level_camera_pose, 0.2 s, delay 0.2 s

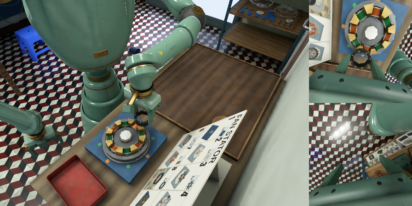R -474 862 472, 0 100 0, 85 0 53, 108. L -32 564 435, 0 100 2, -80 -1 60, 57. Base. Camera 1491, 1 75 66, 100 -1 0
R381715368500600500585500553108 L492641359500600502420499560057 B500500500

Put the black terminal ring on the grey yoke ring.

L481641349499600501420499560047
